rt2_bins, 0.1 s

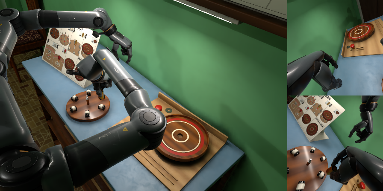R 457 189 129, -1 0 -100, 81 59 -1, 6, tips 16 29 123, 25 60 125, 6 44 63, -13 42 57. L 629 281 192, 0 0 -100, -71 70 0, 20, tips 17 -21 123, 26 -72 125, 6 -44 75, -13 -40 66. Base. Camera 126 -526 776, 47 59 -65, 80 -60 4

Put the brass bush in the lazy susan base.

0 120 141 128 129 128 132 255 128 128 128 128 128 128 128 128 128 128 128 128 128 128 128 128 128 128 200 128 128 128 128 128 128 128 128 128 128 128 128 128 128 128
